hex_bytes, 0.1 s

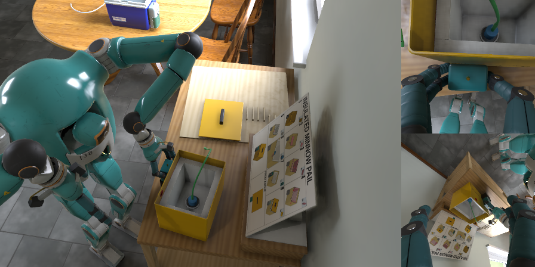R -258 719 395, 25 95 19, -60 0 80, 126, tips 0 -75 146, 12 74 147, -12 74 147. L -114 1004 668, 39 91 -12, -31 0 -95, 52, tips 0 34 145, 12 -35 146, -12 -35 146. Base. Camera 1942, 0 77 64, 100 0 0

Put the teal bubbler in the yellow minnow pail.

80080080080080080000080080080080080080080080080080580380C800800800B4F800800800800800800800800800800800800
